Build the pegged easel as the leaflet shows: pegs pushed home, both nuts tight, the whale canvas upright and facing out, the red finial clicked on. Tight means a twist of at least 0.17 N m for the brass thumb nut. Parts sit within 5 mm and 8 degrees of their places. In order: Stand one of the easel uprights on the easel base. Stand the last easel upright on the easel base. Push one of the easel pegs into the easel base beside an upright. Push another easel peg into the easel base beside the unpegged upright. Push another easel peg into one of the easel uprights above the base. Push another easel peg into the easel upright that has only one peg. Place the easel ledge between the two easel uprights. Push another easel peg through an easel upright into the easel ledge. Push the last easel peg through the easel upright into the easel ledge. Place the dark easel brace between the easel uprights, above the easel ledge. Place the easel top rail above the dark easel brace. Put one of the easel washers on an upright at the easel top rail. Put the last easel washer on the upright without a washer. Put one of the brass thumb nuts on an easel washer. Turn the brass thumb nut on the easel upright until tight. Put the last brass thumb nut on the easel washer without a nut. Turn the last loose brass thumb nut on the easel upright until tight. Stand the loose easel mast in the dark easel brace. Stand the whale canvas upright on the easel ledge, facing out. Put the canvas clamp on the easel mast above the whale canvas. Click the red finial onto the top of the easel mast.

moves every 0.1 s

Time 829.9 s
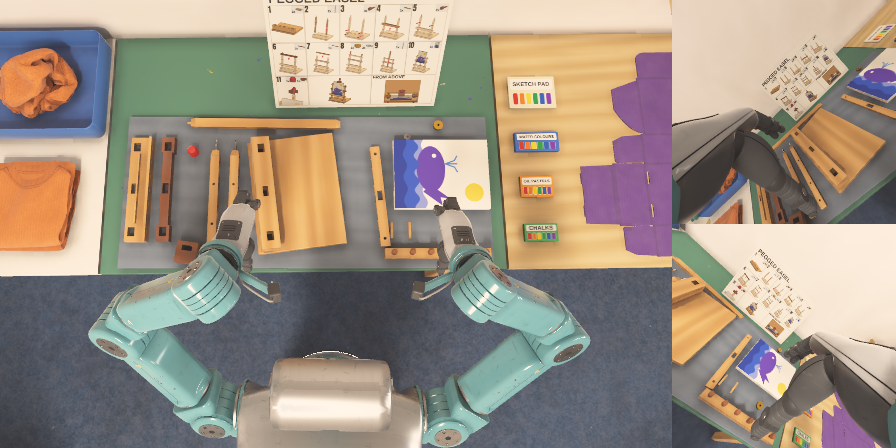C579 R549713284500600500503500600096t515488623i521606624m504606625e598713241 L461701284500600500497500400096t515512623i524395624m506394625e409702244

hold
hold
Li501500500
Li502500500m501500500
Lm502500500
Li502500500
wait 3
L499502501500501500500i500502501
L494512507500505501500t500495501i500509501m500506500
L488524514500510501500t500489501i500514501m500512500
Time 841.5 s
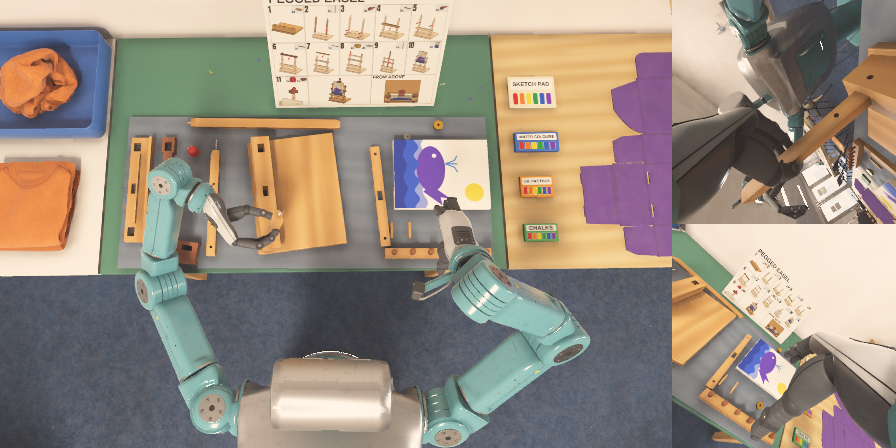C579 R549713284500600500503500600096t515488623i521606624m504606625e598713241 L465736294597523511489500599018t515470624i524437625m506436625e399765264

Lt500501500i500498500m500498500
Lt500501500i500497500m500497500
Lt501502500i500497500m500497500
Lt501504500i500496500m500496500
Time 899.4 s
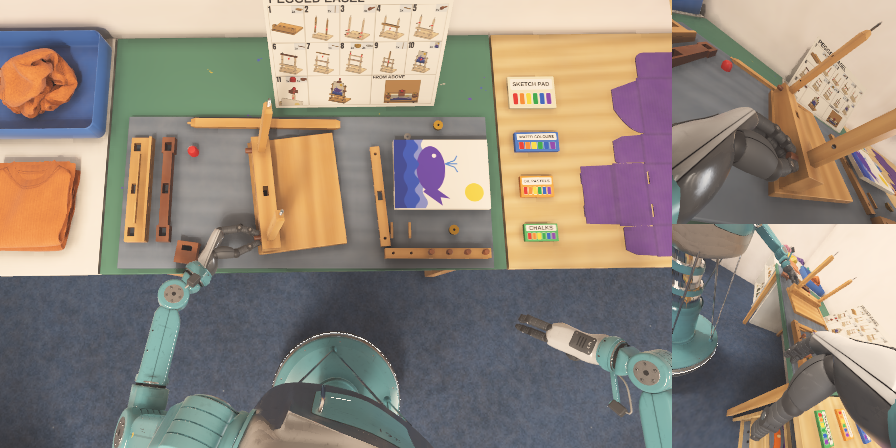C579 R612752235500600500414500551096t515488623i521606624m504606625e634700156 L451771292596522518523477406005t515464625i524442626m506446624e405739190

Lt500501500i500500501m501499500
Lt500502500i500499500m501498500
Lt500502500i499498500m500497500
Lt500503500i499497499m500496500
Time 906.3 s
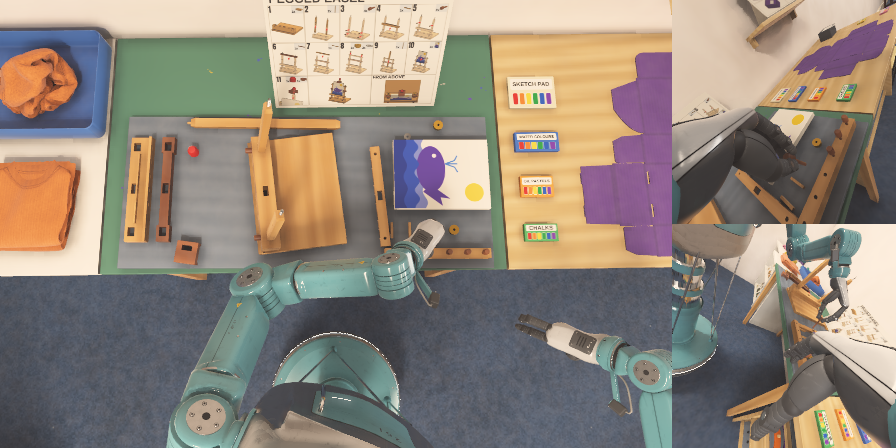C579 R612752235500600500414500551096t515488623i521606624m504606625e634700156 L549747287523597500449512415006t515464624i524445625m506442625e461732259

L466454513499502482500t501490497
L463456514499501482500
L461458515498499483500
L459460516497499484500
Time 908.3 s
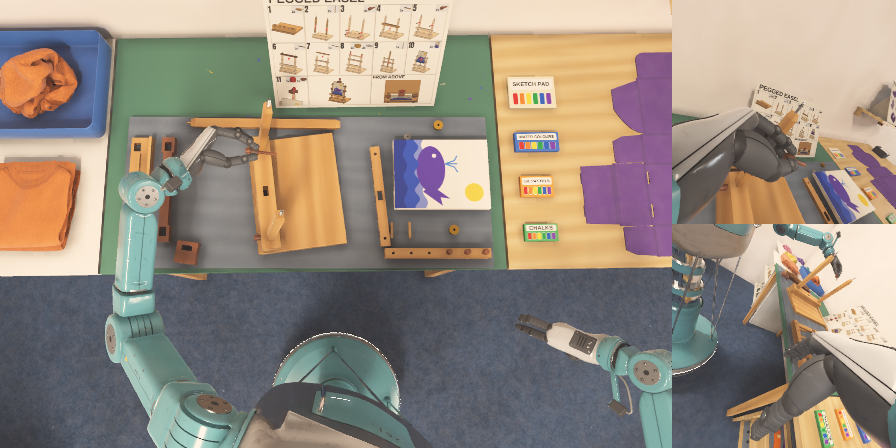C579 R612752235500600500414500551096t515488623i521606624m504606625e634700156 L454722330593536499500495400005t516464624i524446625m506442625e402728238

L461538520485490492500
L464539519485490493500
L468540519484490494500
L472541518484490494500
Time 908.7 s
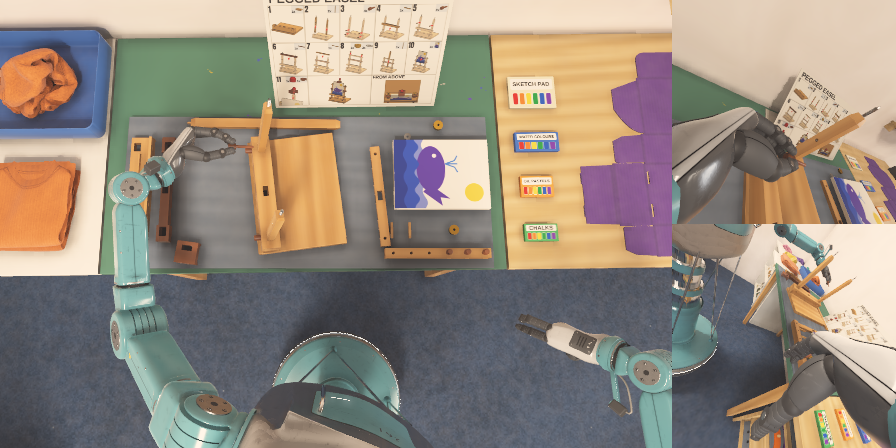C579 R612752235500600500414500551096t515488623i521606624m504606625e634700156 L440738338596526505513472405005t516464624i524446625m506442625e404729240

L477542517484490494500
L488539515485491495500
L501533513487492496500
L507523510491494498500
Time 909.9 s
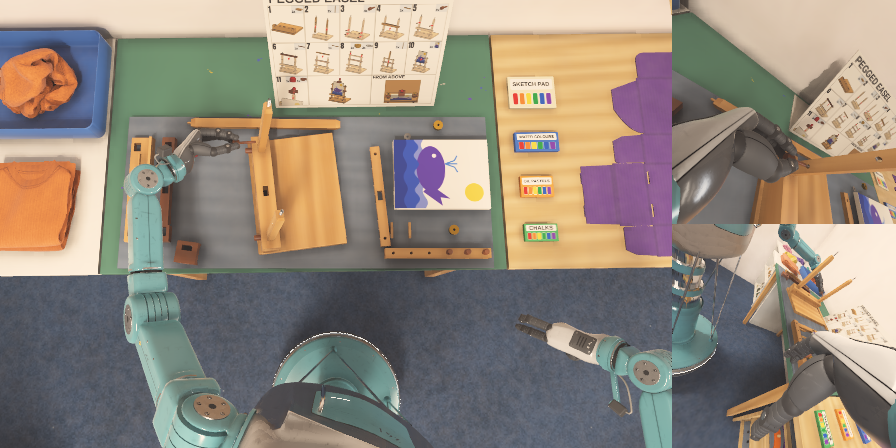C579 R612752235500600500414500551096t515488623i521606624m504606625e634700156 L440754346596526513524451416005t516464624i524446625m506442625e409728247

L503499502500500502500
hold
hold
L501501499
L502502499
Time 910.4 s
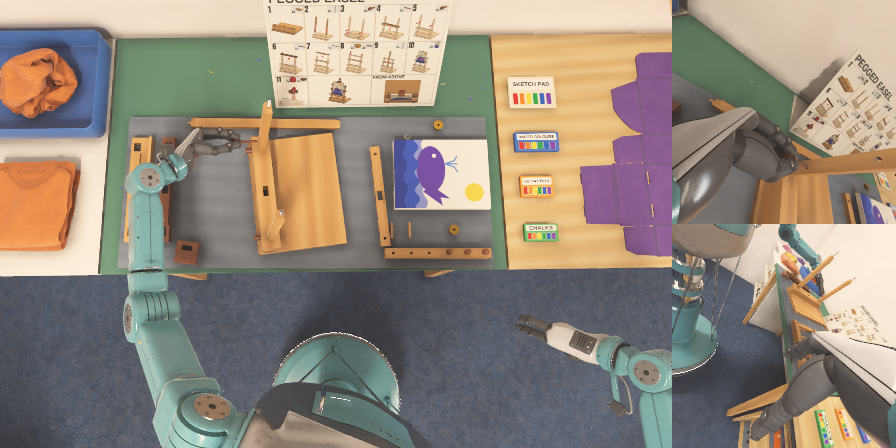C579 R612752235500600500414500551096t515488623i521606624m504606625e634700156 L440754346596527513525452416005t516464624i524446625m506442625e409728247

L503502499
L503501500
L504501500
L503501501
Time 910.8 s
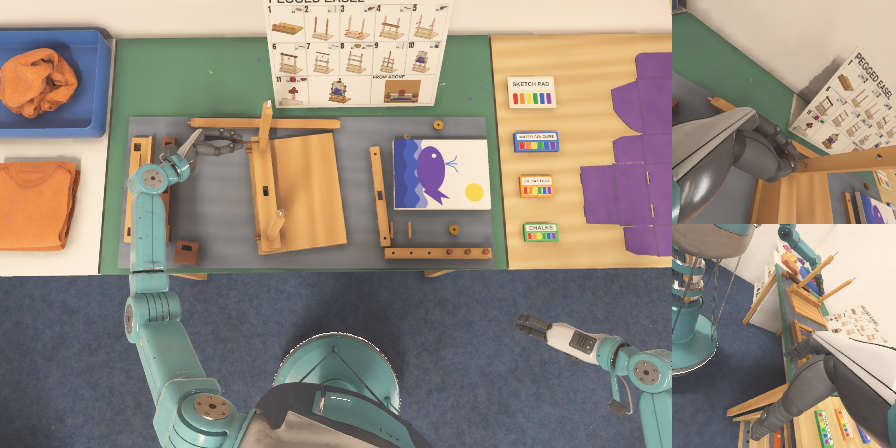C579 R612752235500600500414500551096t515488623i521606624m504606625e634700156 L441755346596527513525452416005t516464624i524446625m506442625e410729247

L502501500
hold
L500500500
hold
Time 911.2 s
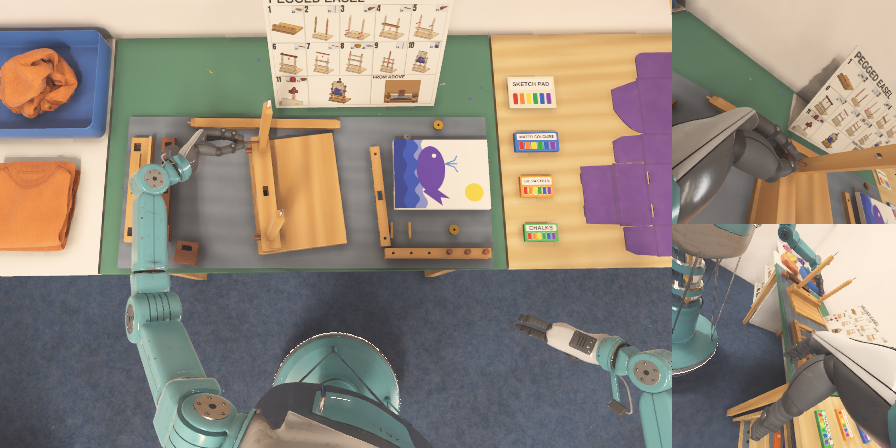C579 R612752235500600500414500551096t515488623i521606624m504606625e634700156 L442755346596526513525452416005t516464624i524446625m506442625e410729247

hold
L506501501
L512501502500500501500
L515502503500500502500
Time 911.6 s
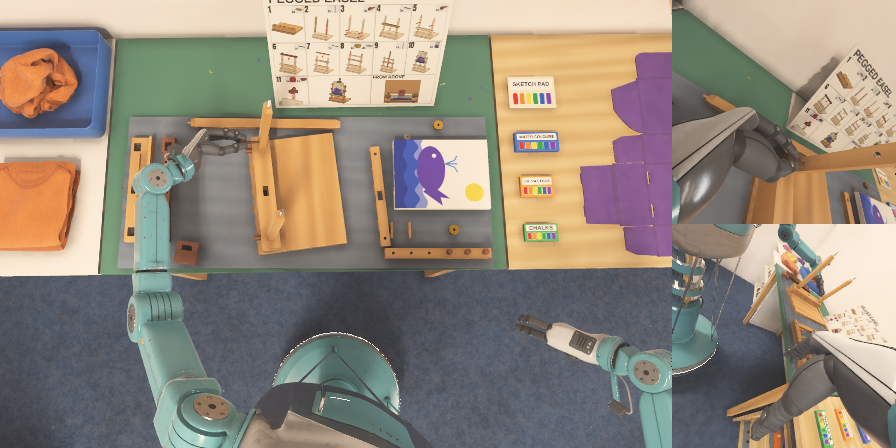C579 R612752235500600500414500551096t515488623i521606624m504606625e634700156 L444755347595527513525452416005t516464624i524446625m506442625e411729247

L514502503500500502500
L513502502500500502500
L512501502500500502500
L509501501
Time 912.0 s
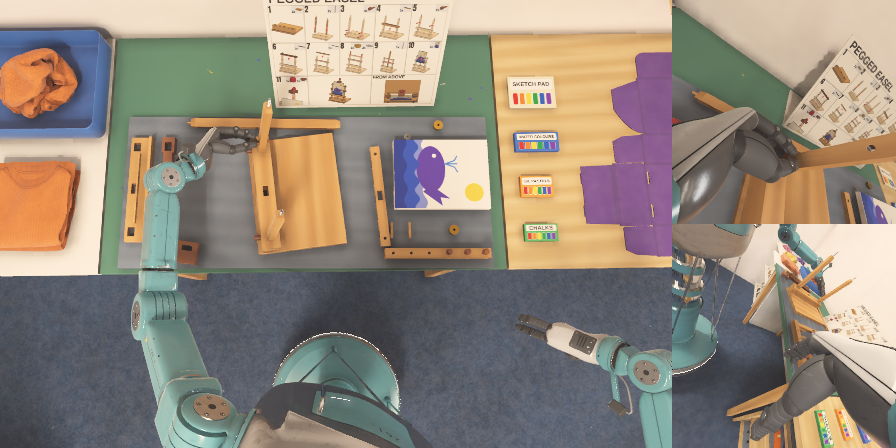C579 R612752235500600500414500551096t515488623i521606624m504606625e634700156 L450756348595530513526453416005t516464624i524446625m506442625e412730248

hold
Lm500505497
Lt500493498m500506497
Lt500492498i499504499
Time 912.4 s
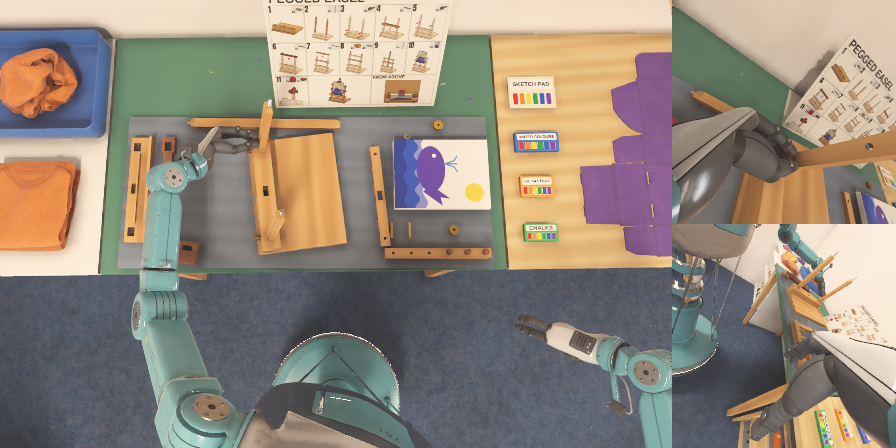C579 R612752235500600500414500551096t515488623i521606624m504606625e634700156 L450756348595530513526453416005t515464624i524446625m506442625e412730248

Lt500496499i500502500m500503499
Lt500501500i500499500m500500501
Lm500499500
Lt500502500i500498500m500498500
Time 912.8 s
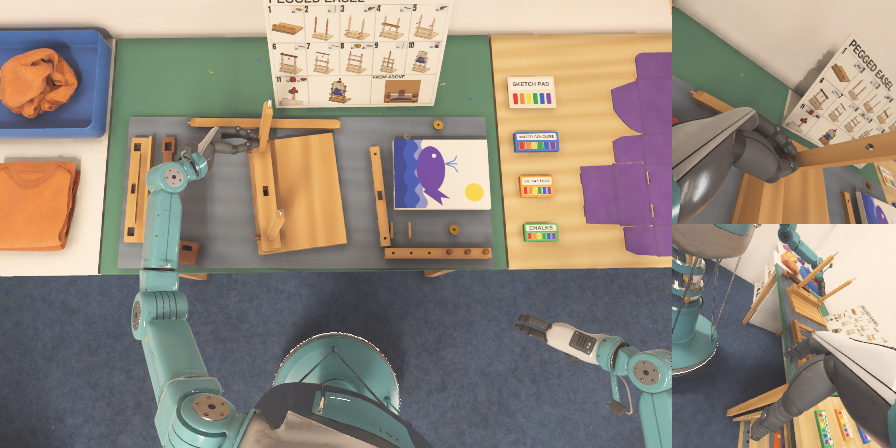C579 R612752235500600500414500551096t515488623i521606624m504606625e634700156 L450756348595530513526453416006t515464624i524445625m506441626e413730248

Lt500503500i500498500m500498499
Lt500504501i500497500m500497500
Lt500509501i500491500m500494500
Lt500511501m500495500
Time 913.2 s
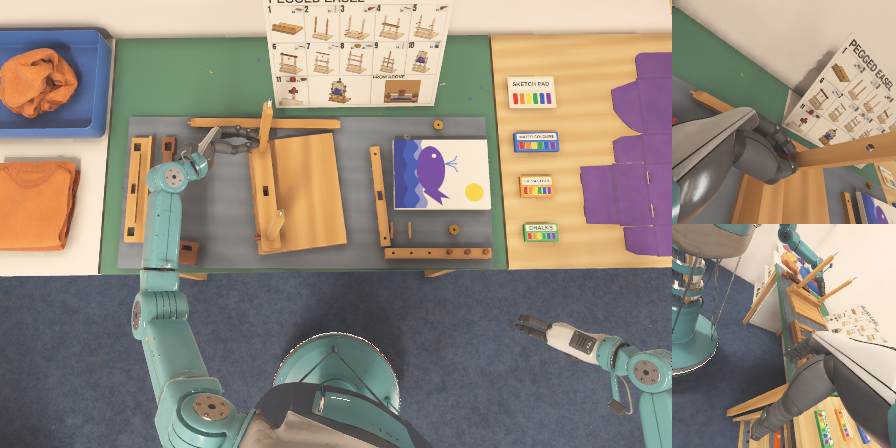C579 R612752235500600500414500551096t515488623i521606624m504606625e634700156 L450756348595530513526453416011t515465623i524441625m506437625e413730248

L502500500t500512501m500497500
Lt500503500
L494498499t500498500m501499500
L482494497
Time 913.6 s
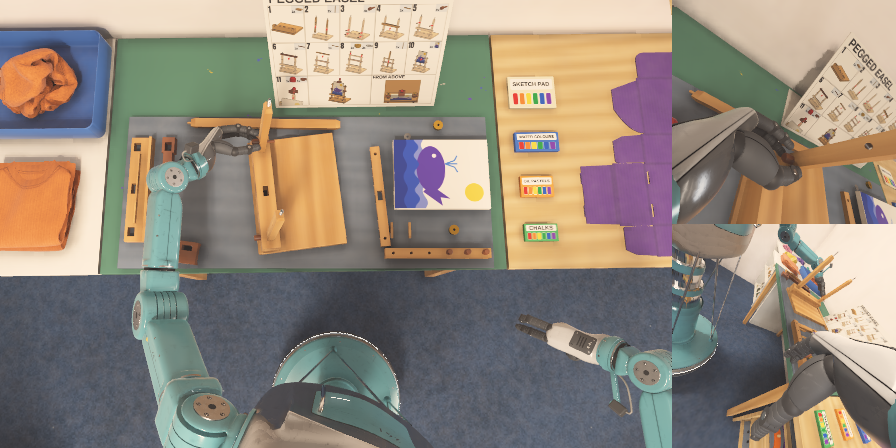C579 R612752235500600500414500551096t515488623i521606624m504606625e634700156 L450756348595530512526453416025t515474624i524435625m506435625e412730248

L478484491502502503500
L486471481506504507500
L503461474509506510500
L519457473510507511500
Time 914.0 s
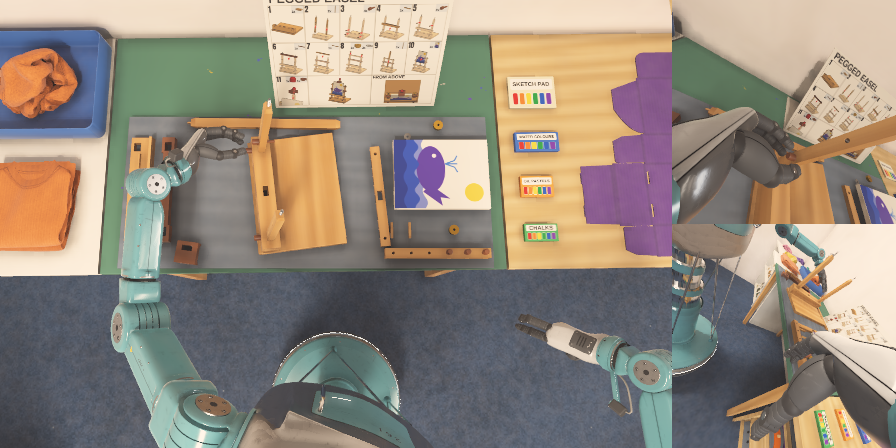C579 R612752235500600500414500551096t515488623i521606624m504606625e634700156 L445746341592538511526462411023t515472624i524435625m507434625e403727241

L530457476510507511500
L535458478509507511500
L539460479509508511500
L542462479508509511500
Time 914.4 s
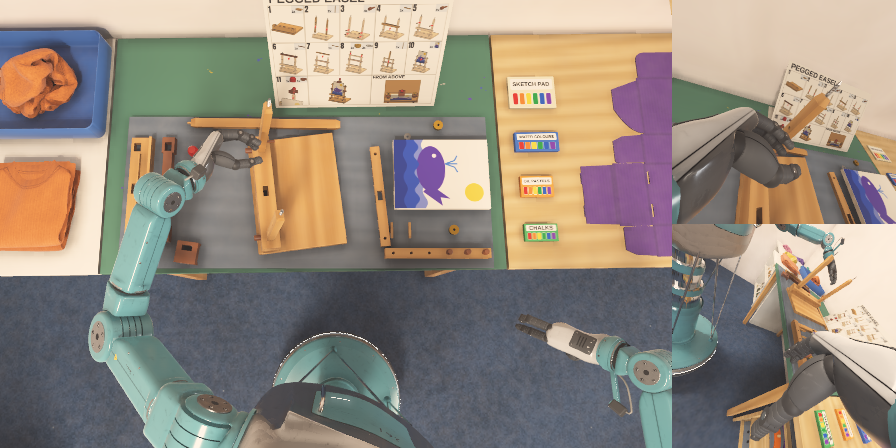C579 R612752235500600500414500551096t515488623i521606624m504606625e634700156 L459729331586551508522478405023t515472624i524435625m507434625e397723239

L544466480508509511500
L546470480508508511500
L549476479507508511500
L552481479507508511500
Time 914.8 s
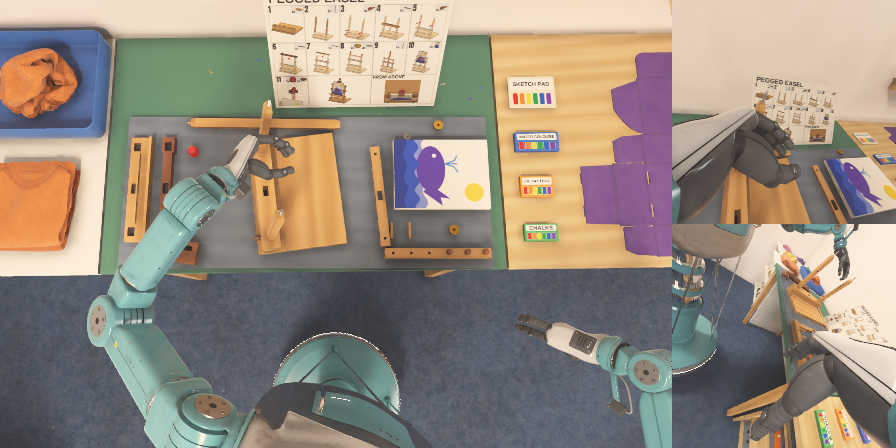C579 R612752235500600500414500551096t515488623i521606624m504606625e634700156 L477717322577564505513492401023t515472624i524435625m507434625e400718247

L553488479507509511500
L554494479506509511500
L554501479505509512500
L554506479505509512500
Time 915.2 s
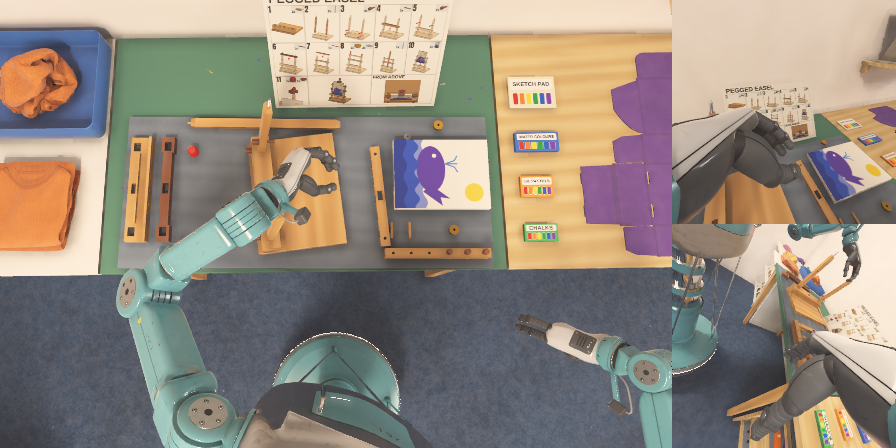C579 R612752235500600500414500551096t515488623i521606624m504606625e634700156 L499714313565576503501502400023t515472624i524435625m507434625e413719259

L554512479505509512500
L553517479505509512500
L551521480504509512500
L549524480504508512500
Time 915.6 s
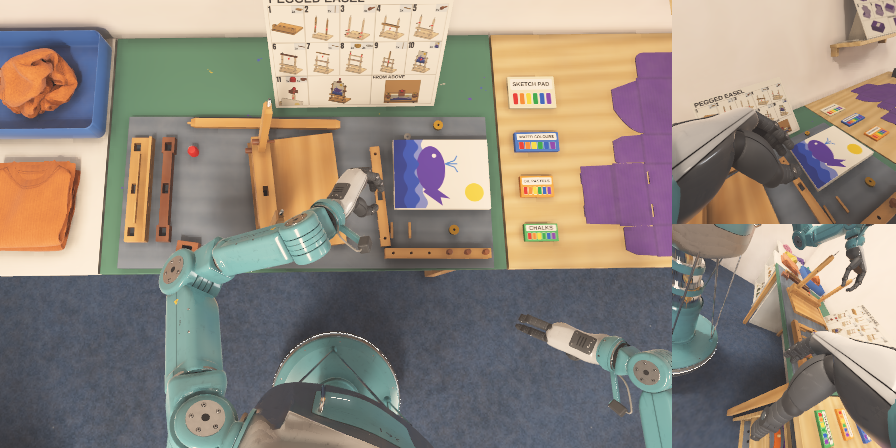C579 R612752235500600500414500551096t515488623i521606624m504606625e634700156 L521721304551586501487508401023t515472624i524435625m507434625e432721266

L548528481504508512500
L547530481503509512500e541502504
L545532482503509512500e540500502
L543534482503509513500
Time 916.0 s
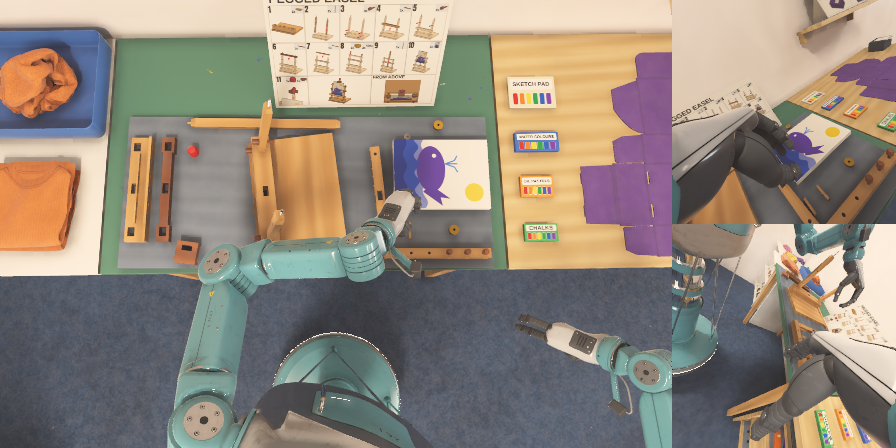C579 R612752235500600500414500551096t515488623i521606624m504606625e634700156 L538732297537593500475510404023t515472624i524435625m507434625e450723268

L542536482502509513500
L542537483502509513500
L541539483502509513500
L539541484502509513500
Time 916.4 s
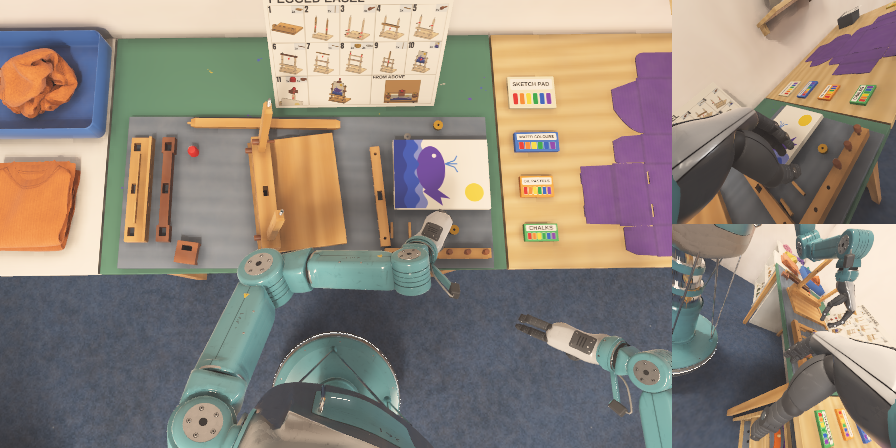C579 R612752235500600500414500551096t515488623i521606624m504606625e634700156 L557750289515599499460506409023t515472624i524435625m507434625e468723265

L534538486501508512500
L526534489501507510500e531494490
L516524493501505507500e520493496
L507511497e508496499
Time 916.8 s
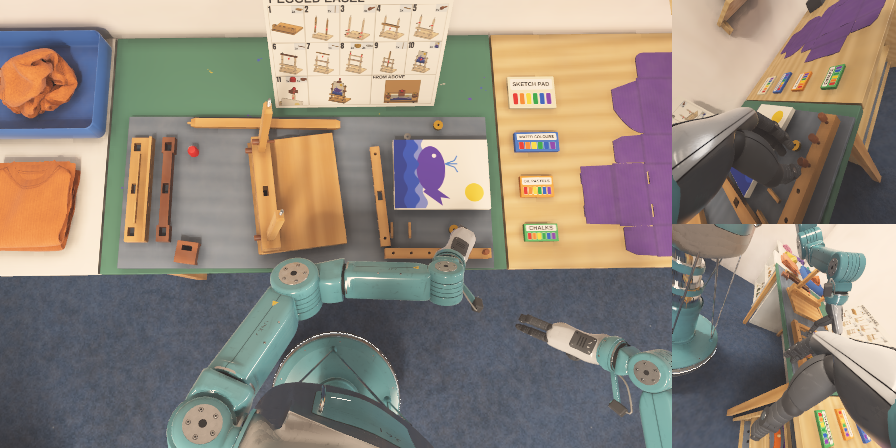C579 R612752235500600500414500551096t515488623i521606624m504606625e634700156 L567764284500600501450501413023t515472624i524435625m507434625e481721260

hold
hold
hold
L499507501499499500500e498498502
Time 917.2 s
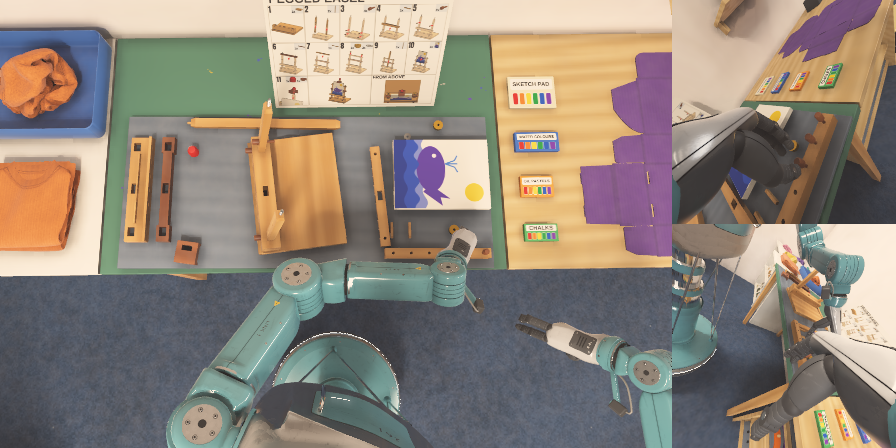C579 R612752235500600500414500551096t515488623i521606624m504606625e634700156 L568764284500600501450501413023t515472624i524435625m507434625e482721260

L498514501e498497503
L498517501e498499501
L500514500
L500509500
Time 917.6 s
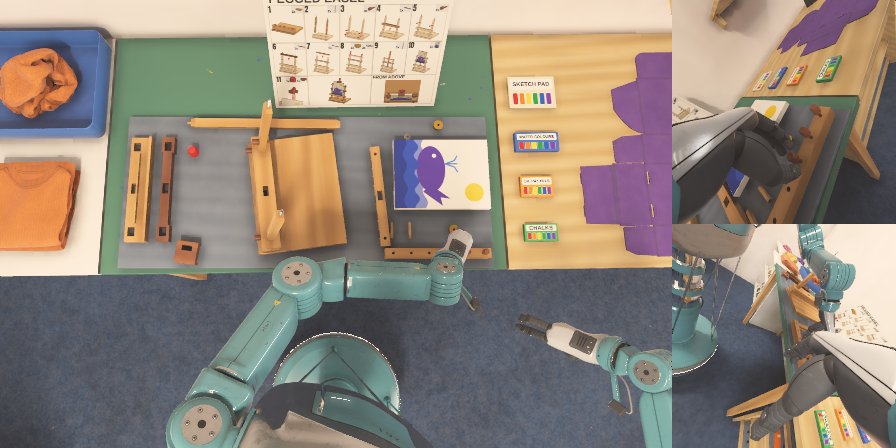C579 R612752235500600500414500551096t515488623i521606624m504606625e634700156 L567770284500600500451500413023t515472624i524435625m507434625e481720261

hold
hold
Lt500497500i500503500m500502500
Lt500495500i500505500m500504500
Li500505500m500504500
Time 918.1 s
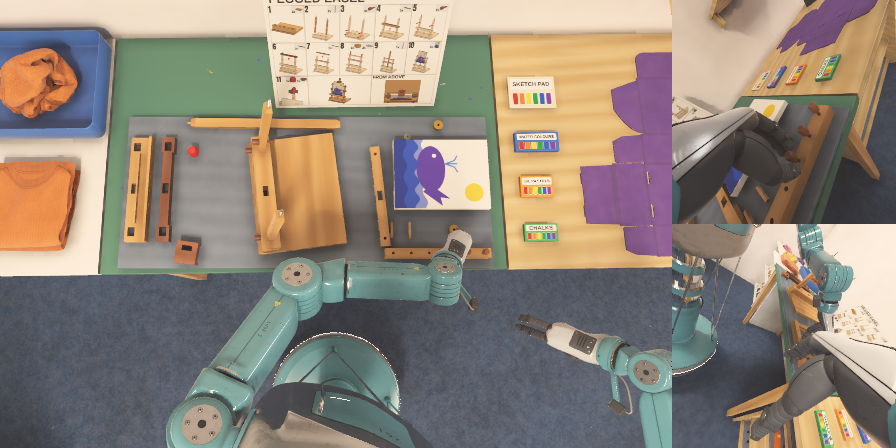C579 R612752235500600500414500551096t515488623i521606624m504606625e634700156 L567771284500600500451500413019t515470624i524437626m507436625e481721260

Lt500496500i500506500m500504500
Lt500496500i500506500m500504500
Lt500496500i500506500m500504500
Lt500501500i499503500m500505500
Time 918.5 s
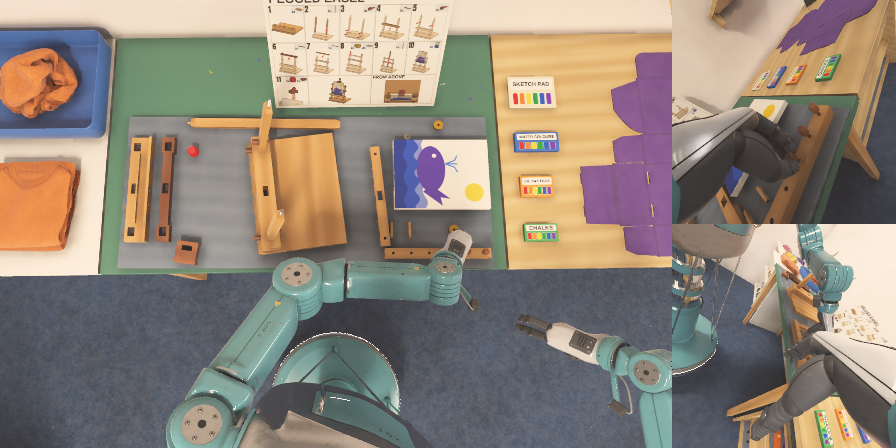C579 R612752235500600500414500551096t515488623i521606624m504606625e634700156 L567771284500600500451500413009t515466625i525443626m507441625e481721260

Li499500499m500505500
Li499500499m500505500
Lt500499499i500502499m499500500
Lt500494498i500505499m500500499
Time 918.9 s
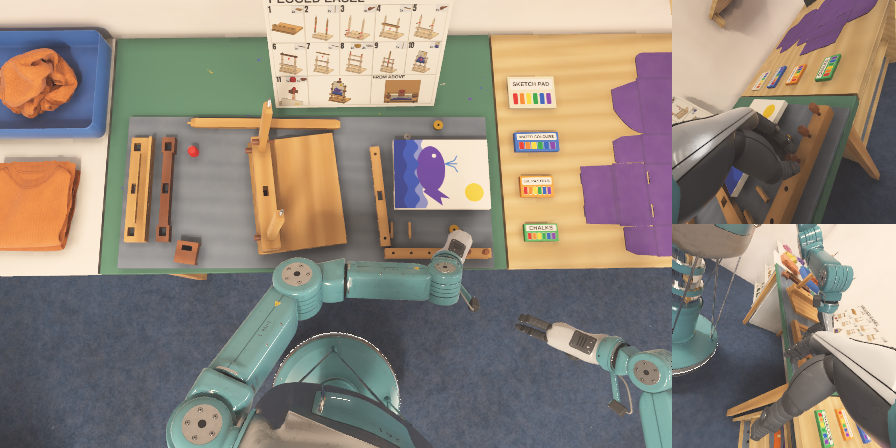C579 R612752235500600500414500551096t515488623i521606624m504606625e634700156 L567771284500600500451500413009t515468624i524443625m507445625e481721260

Lt500490498i499506499m500501499
Lm500503499
hold
L500494500t501493498m499504498
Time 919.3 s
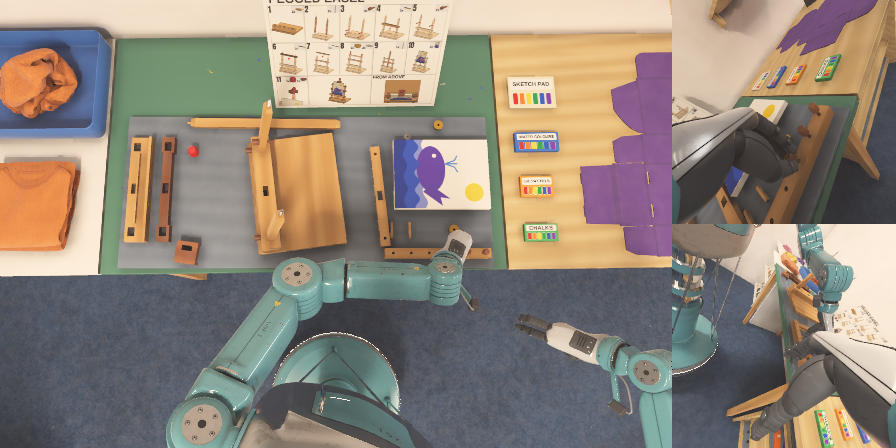C579 R612752235500600500414500551096t515488623i521606624m504606625e634700156 L567771284500600500451500413006t515465624i524444626m507444625e481721260

L500483500t501494498
L495472502499498497500
L484466504497496492500
L474465506495493487500
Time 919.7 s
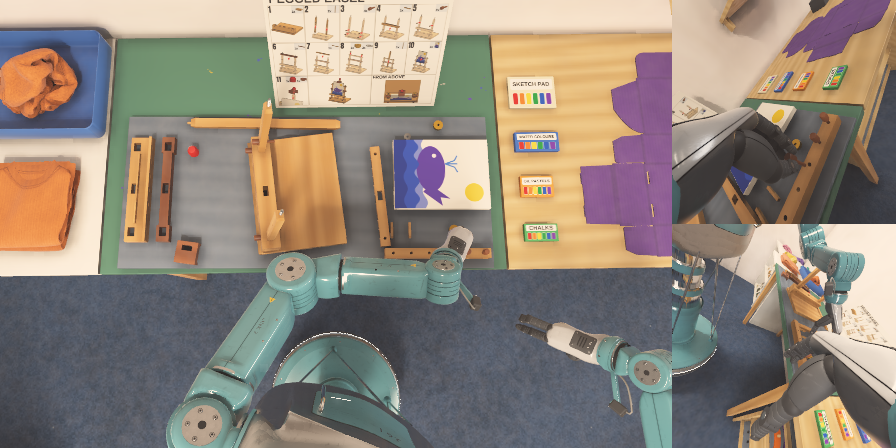C579 R613752235500600500414500551096t515488623i521606624m504606625e634700156 L565761285505600498453501412006t515466624i524445626m506445625e477719264

L467465507493492485500t501492498i499505498e455503514
L463465509493492484500t501491498i499506498e452502512
L461465511493492484500t502490497
L459465512493491484500m500504498
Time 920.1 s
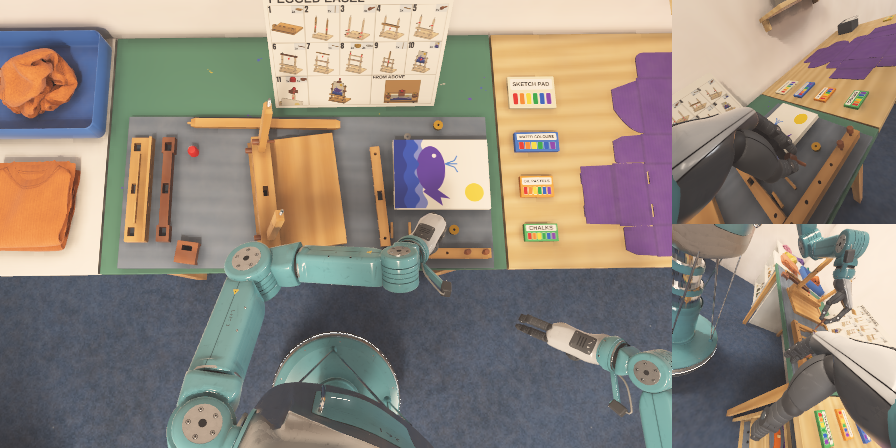C579 R612752235500600500414500551096t515488623i521606624m504606625e634700156 L551746288528595491464502407005t515465624i524445626m506445625e457721268

L458464513493491485500
L457465514493491485500
L457466515493491485500e452495497
L456467515493491485500
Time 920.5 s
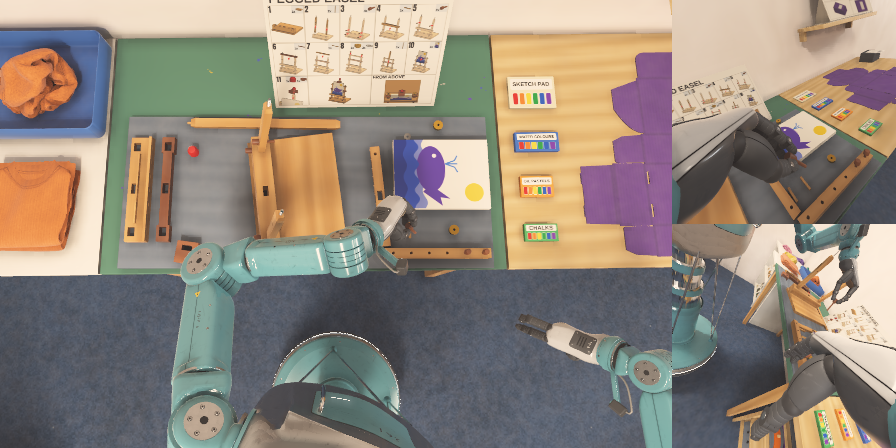C579 R612752235500600500414500551096t515488623i521606624m504606625e634700156 L534731294550586487477499403005t515464624i525445626m506445625e438720268

L455468516493492486500
L454470516494492487500
L454471517494491487500
L453472517494491487500t501493498m500503499
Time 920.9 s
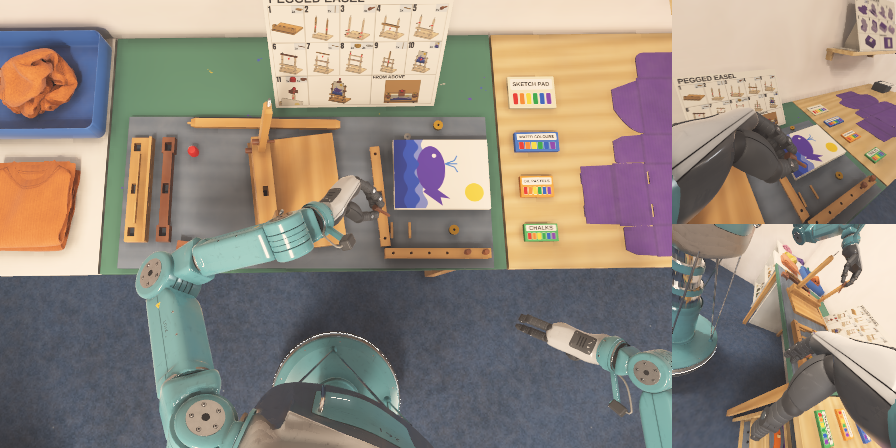C579 R612752235500600500414500551096t515488623i521606624m504606625e634700156 L516717301568573488488494401005t515464624i525445626m506445624e419717263

L452474518494492488500t501494499
L451477517494493488500t500495499m500502499
L450480517494492488500i498505498
L448484516494492489500t501494498e459477472
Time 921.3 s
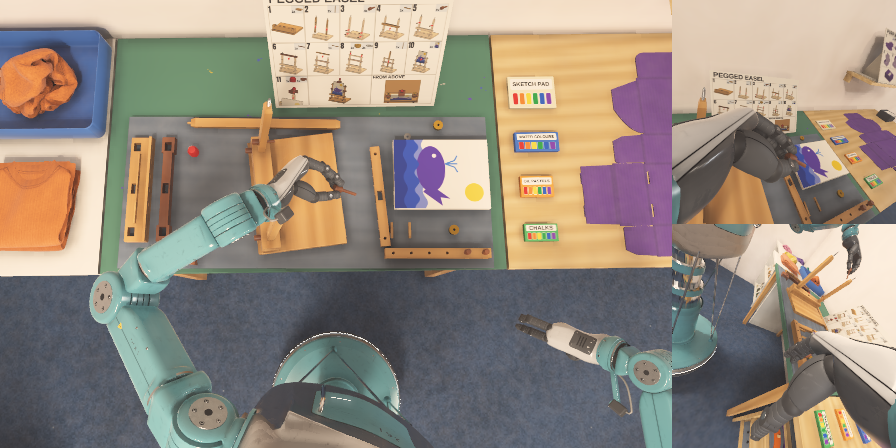C579 R612752235500600500414500551096t515488623i521606624m504606625e634700156 L496707308581558490498486401005t515465624i524445626m506445625e401711254

L446489516494492490500
L447494513494493490500e469484468
L449501510494493491500e481504468
L450510506494493492500e491522468
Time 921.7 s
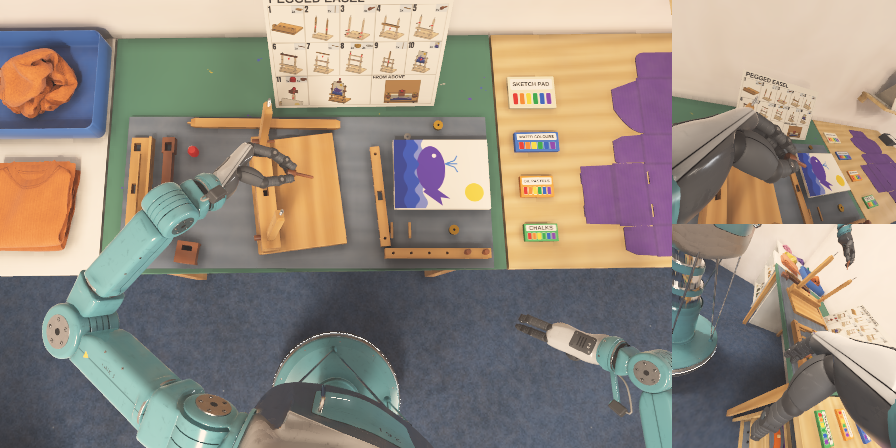C579 R612752235500600500414500551096t515488623i521606624m504606625e634700156 L477703313588547494505478402005t515465624i524445626m506445624e388705241

L450520501494493492500t501492498i499506498m500503499
L452530495494493492500t501491497
L456538488494493493500
L463543483494494494500
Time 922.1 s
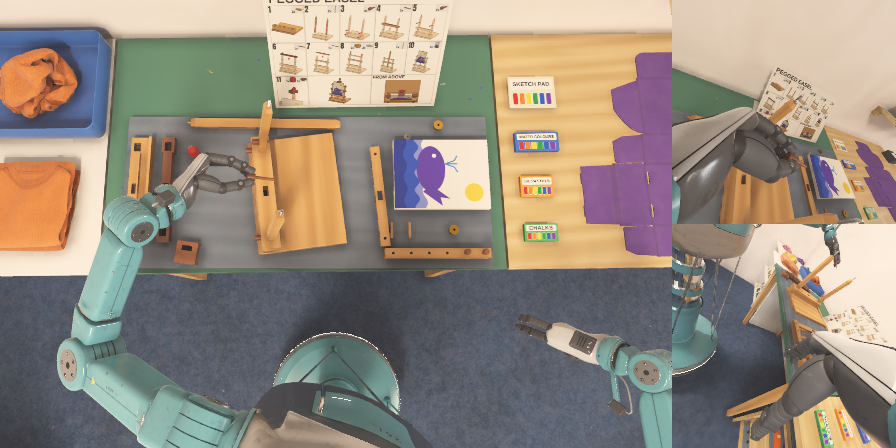C579 R612752235500600500414500551096t515488623i521606624m504606625e634700156 L454713313594534501513468406005t515465624i525445626m506445625e388719226

L470546479494494494500i498507497
L476549476494494494500
L482550474495494494500
L487549472495495495500
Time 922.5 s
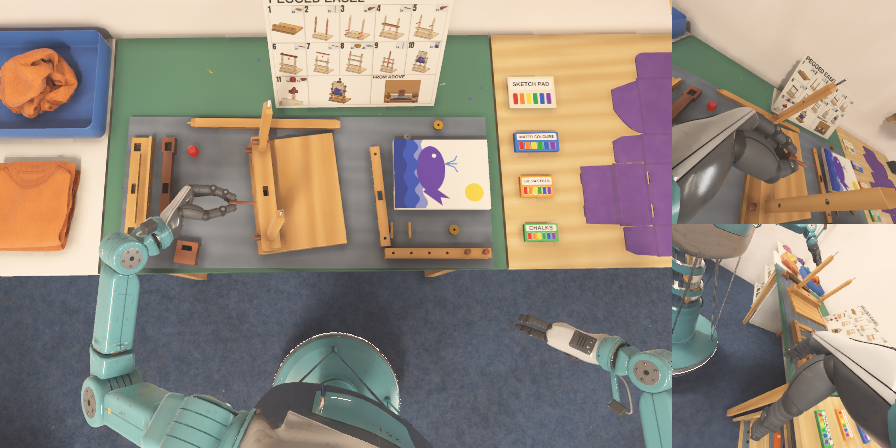C579 R612752235500600500414500551096t515488623i521606624m504606625e634700156 L444733303596526507518460410005t515465624i525445625m506445625e394731208

L492549471494495496500
L498546473494495496500
L507538478495496497500
L510526485497498498500
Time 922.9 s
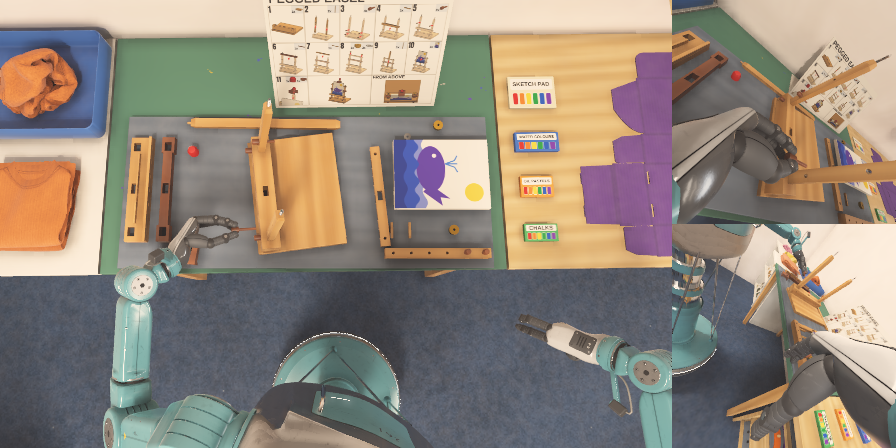C579 R612752235500600500414500551096t515488623i521606624m504606625e634700156 L442751293597521512521452415005t515465624i525445625m506445625e401737193

L507513493498499499500t501493498i498506498
Lt501495499i498505498m500502499
hold
hold
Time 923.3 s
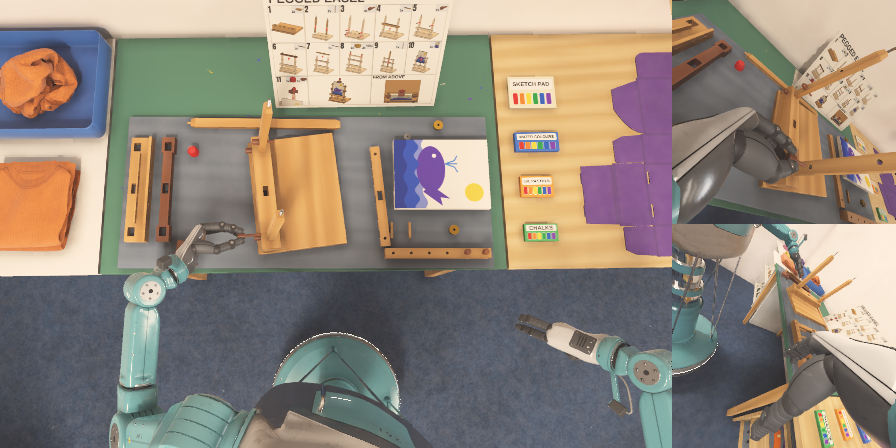C579 R612752235500600500414500551096t515488623i521606624m504606625e634700156 L444754291597520513522450416005t515466624i524445625m506445625e403738191

L506500502500499502500t501494498
L510500503500497504500
L508500502501497503500
hold
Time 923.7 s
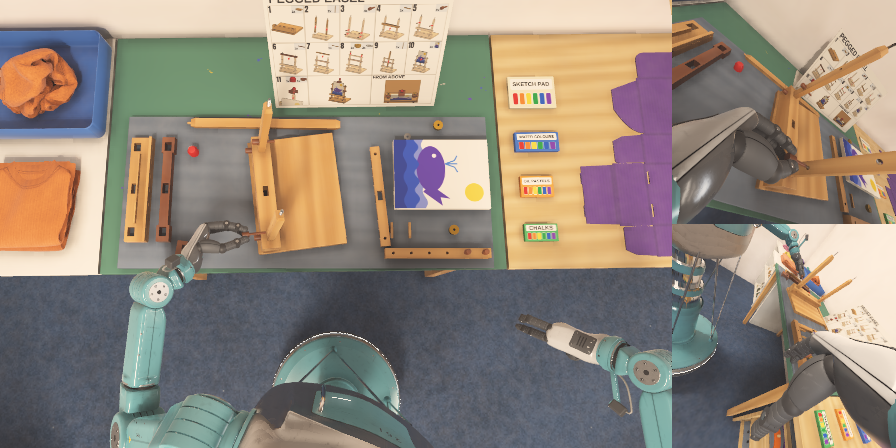C579 R612752235500600500414500551096t515488623i521606624m504606625e634700156 L447754292596524516526452416005t515466624i524445625m506445624e403738190

hold
hold
L501500500
L503501500
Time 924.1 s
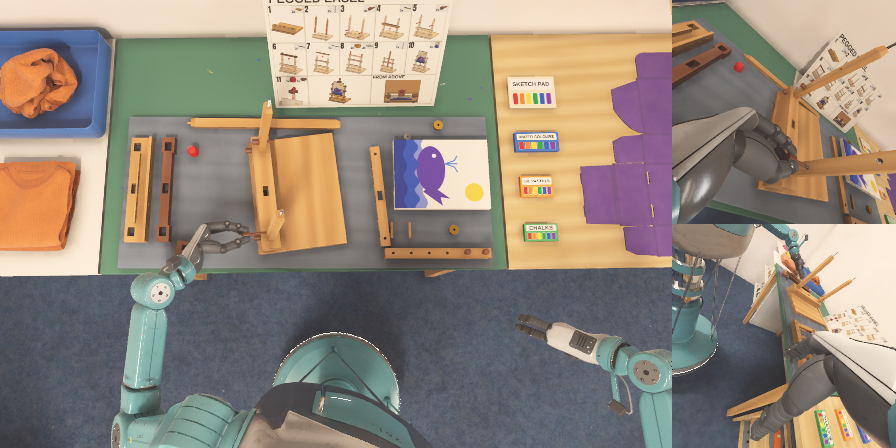C579 R612752235500600500414500551096t515488623i521606624m504606625e634700156 L447755292596524516526452416005t515466624i524445625m506445624e404738190

L504501500
L504501500
L503500500
L503500501
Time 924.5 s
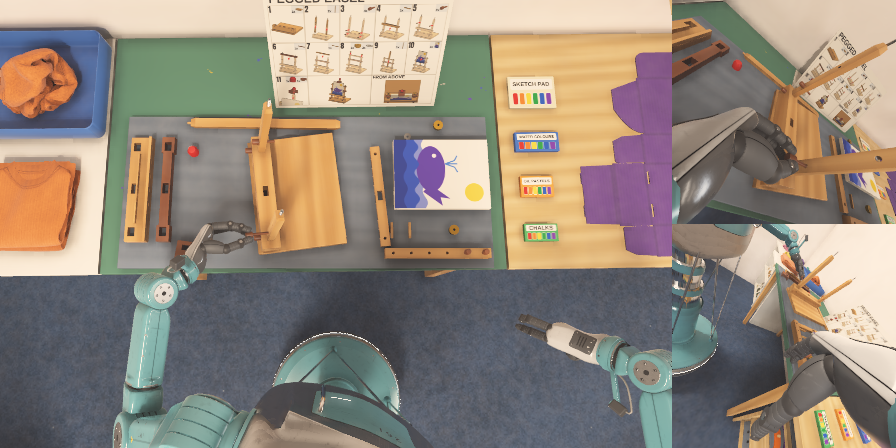C579 R612752235500600500414500551096t515488623i521606624m504606625e634700156 L449755292596524516526452416005t515466624i524445625m506445624e404739190

hold
hold
hold
L506502501
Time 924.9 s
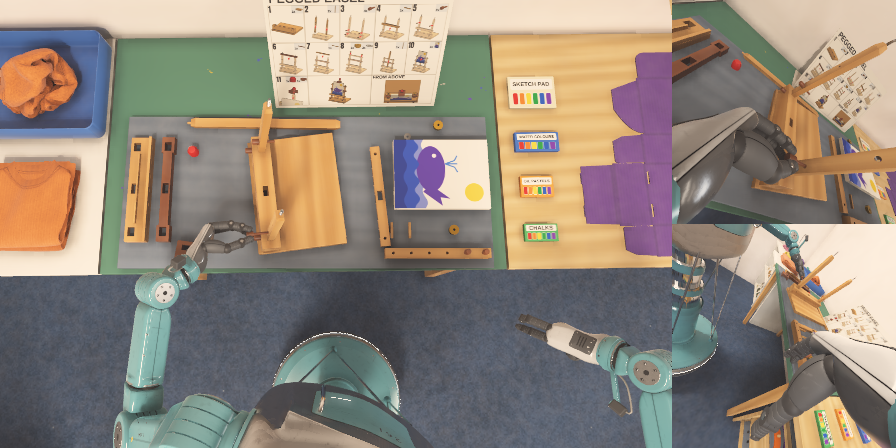C579 R612752235500600500414500551096t515488623i521606624m504606625e634700156 L449755292596524516526452416005t515466624i524445625m506445624e404739191

L512503502500501500500
L515503503
L514503503500501500500
L513503502500501500500
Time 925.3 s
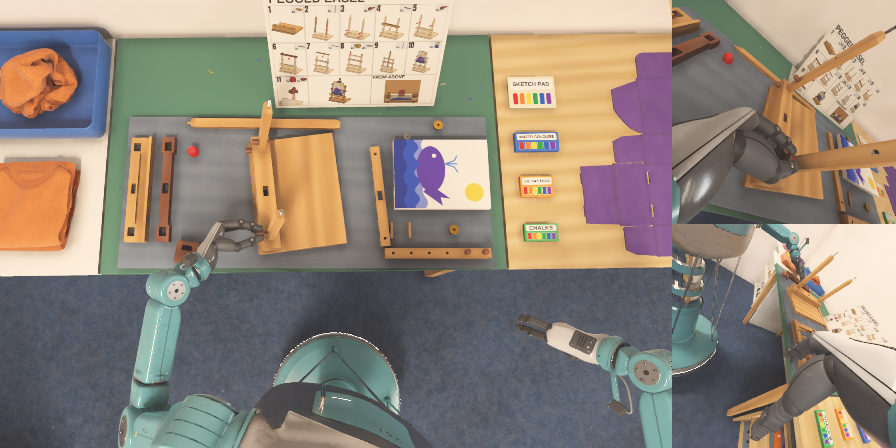C579 R612752235500600500414500551096t515488623i521606624m504606625e634700156 L455756293596524515525452416005t515466624i524445625m506445624e406741192

L512503503500501500500
L508502502
hold
Lt502492498i499504499
Lt502491498i499505499
Lt502490497m500503499
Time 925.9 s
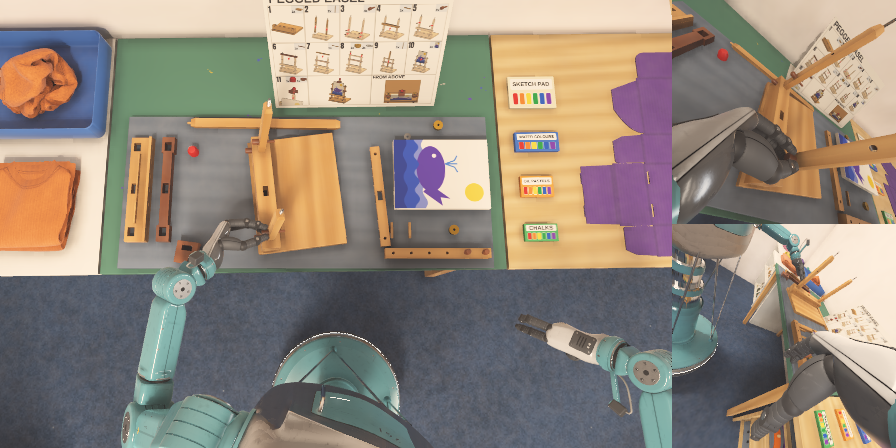C579 R612752235500600500414500551096t515488623i521606624m504606625e634700156 L457757293596524514524452416005t515466624i524446626m506445624e407742194

Lt501495499i499503499m500501500
Lt500501500i500500499m500501500
Li500499500m500499500
Lt500502500i500498500m500498500
Lt500502500i500497500m500497500
